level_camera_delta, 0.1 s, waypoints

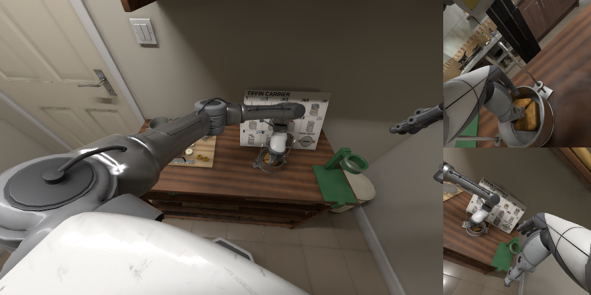R 400 239 186, 0 100 0, 18 0 98, 104, tips 9 -10 133, 25 112 135, 7 113 135, -11 113 131. L 237 602 406, 5 100 -8, 21 7 98, 17, tips 15 -28 134, 17 -73 135, 7 -49 68, -11 -47 60. Base. Head 25 51. Camera 661, 0 78 63, 100 0 0

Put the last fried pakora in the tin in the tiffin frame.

R499500500500500500500t500500500i500500500r500500500 L500461500500500500501t500501500i500501500m500501506r500503507 B501500500 E499499
